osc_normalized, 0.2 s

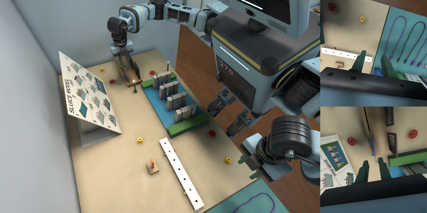R 523 -392 161, 0 0 -100, -100 0 0, 26. L 365 356 233, 0 0 -100, 1 100 0, 41. Base. Camera 690 380 757, -28 -54 -79, -90 44 1

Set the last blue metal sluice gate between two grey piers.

[0.005, 0.004, -0.193, -0.005, -0.005, 0.000, 0.53, 0.000, 0.000, 0.000, 0.000, 0.000, 0.000, 0.26, 0.000, 0.000, 0.000]
